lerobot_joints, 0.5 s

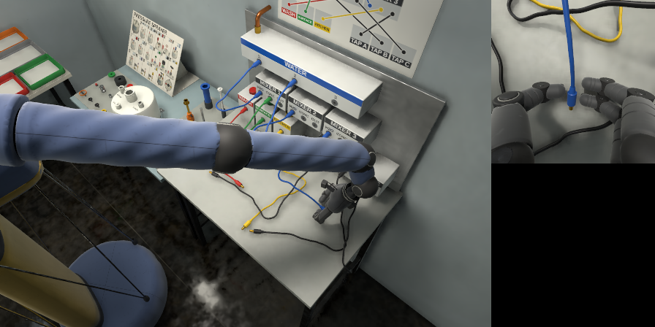R joints 69 33 -124 20 -63 57 70, 824 -612 821, -12 42 -90, 96 28 0, 24, tips 0 -24 159, 15 23 160, -15 21 160. Torso joints 926. Base. Camera 255 -969 1961, 35 49 -80, 76 -64 -6
{"j1.pos": 69.4, "j2.pos": 33.4, "j3.pos": -123.7, "j4.pos": 20.2, "j5.pos": -62.7, "j6.pos": 57.0, "j7.pos": 69.7, "grip.pos": 16, "thumb_x.pos": 0.0, "thumb_y.pos": -24.1, "thumb_z.pos": 158.8, "index_x.pos": 15.2, "index_y.pos": 22.6, "index_z.pos": 160.1, "middle_x.pos": -15.2, "middle_y.pos": 21.5, "middle_z.pos": 159.7, "t1.pos": 926.4, "forward.pos": 0.0, "left.pos": 0.0, "turn_left.pos": 0.0}

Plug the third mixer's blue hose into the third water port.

{"j1.pos": 69.1, "j2.pos": 32.6, "j3.pos": -127.1, "j4.pos": 18.7, "j5.pos": -60.3, "j6.pos": 60.4, "j7.pos": 71.8, "grip.pos": 16, "thumb_x.pos": 0.0, "thumb_y.pos": -24.1, "thumb_z.pos": 158.8, "index_x.pos": 15.2, "index_y.pos": 22.7, "index_z.pos": 160.0, "middle_x.pos": -15.2, "middle_y.pos": 23.0, "middle_z.pos": 160.7, "t1.pos": 926.4, "forward.pos": 0.0, "left.pos": 0.0, "turn_left.pos": 0.0}
